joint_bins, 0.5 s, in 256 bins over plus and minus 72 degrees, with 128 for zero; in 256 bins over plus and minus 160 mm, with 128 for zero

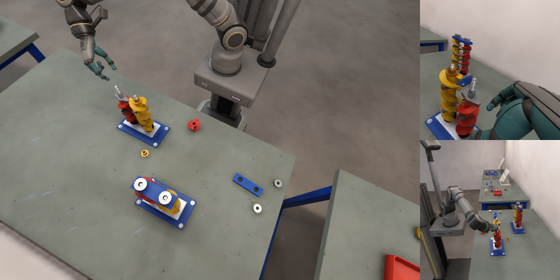R joints 51 41 -9 69 50 88 -71, 414 -293 995, -10 49 -87, 98 21 0, 23, tips 13 15 104, 13 64 105, 6 37 61. Torso joints 524. Base. Camera 707 188 1502, -41 -12 -90, -44 89 8

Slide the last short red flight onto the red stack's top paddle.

128 128 128 129 128 128 128 74 128 128 128 128 128 128 128 128 128 128 128 128 128
